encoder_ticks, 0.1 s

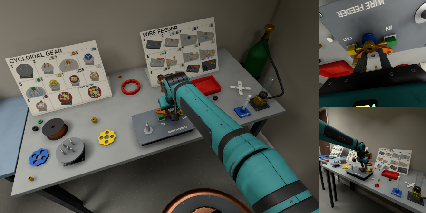R joints -8 -17 124 -1 55 4, 534 58 78, 32 2 -95, -7 100 0, 33. Camera 16 186 734, 64 -10 -76, -22 -97 -6
1962,1850,3456,2033,2673,2093,33

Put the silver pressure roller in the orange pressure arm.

1962,1852,3467,2034,2659,2093,23
